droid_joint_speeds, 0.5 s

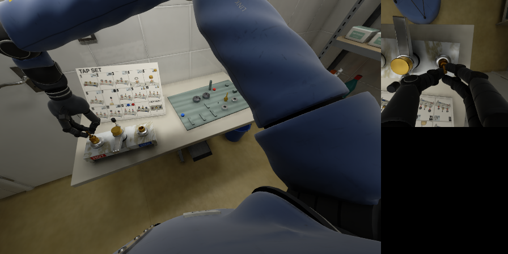R joints 114 -5 -102 99 -67 22 104, 590 303 147, -3 9 -100, -4 99 9, 0, tips 0 -10 176, 15 11 178, -15 4 176. Torso joints 578. Base. Camera 130 -22 590, 62 -18 -77, -28 -96 0

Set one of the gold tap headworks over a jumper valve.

[-0.02, 0.00, -0.01, 0.00, 0.01, -0.02, 0.00, 1.00, 0.000, 0.000, 0.000, 0.000, 0.000, 0.000, 0.000, 0.000, 0.000, 0.000, 0.000, 0.000, 0.000]
